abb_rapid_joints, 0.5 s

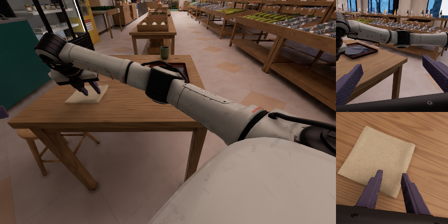R joints 85 10 -65 50 -141 90 62, 731 -193 41, 49 -28 -82, -50 -87 0, 40. L joints 51 35 -26 96 -54 74 -38, 449 39 194, -13 -99 -10, -97 11 21, 128. Torso joints 95. Camera 129 -61 354, 54 -55 -64, -71 -70 0
T_ROB_R: MoveAbsJ [85.2,10.2,-65.2,50.4,-140.9,89.6,62.2], vmax, fine, tool0;
T_ROB_R: g_MoveTo 40.0;
T_ROB_L: MoveAbsJ [51.1,34.8,-26.2,96.4,-53.7,74.2,-37.5], vmax, fine, tool0;
T_ROB_L: g_MoveTo 128.0;
Set_torso [95.0];

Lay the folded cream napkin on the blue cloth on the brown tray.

T_ROB_R: MoveAbsJ [82.6,11.5,-66.0,52.9,-141.4,88.1,63.3], vmax, fine, tool0;
